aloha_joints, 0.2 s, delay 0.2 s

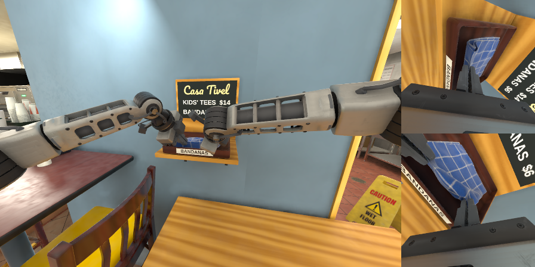R joints 124 13 -114 86 -115 61 -160, 622 -27 443, 85 -1 -53, 48 -43 77, 3. L joints 104 31 -83 81 -99 63 128, 626 85 446, 64 -34 -69, 69 -13 71, 3. Torso joints 486. Base. Head 2 15. Camera 133 3 609, 97 3 -26, 3 -100 0
[1.812, 0.546, -1.441, 1.408, -1.730, 1.107, 2.230, 0.03, 2.160, 0.226, -1.992, 1.497, -2.003, 1.071, -2.795, 0.03, 0.486, 0.000, 0.000, 0.000, 0.034, 0.261]

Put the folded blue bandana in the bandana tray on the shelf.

[1.822, 0.494, -1.434, 1.305, -1.641, 1.198, 2.169, 0.05, 2.155, 0.226, -1.984, 1.486, -1.973, 1.073, -2.817, 0.05, 0.486, 0.000, 0.000, 0.000, 0.036, 0.261]
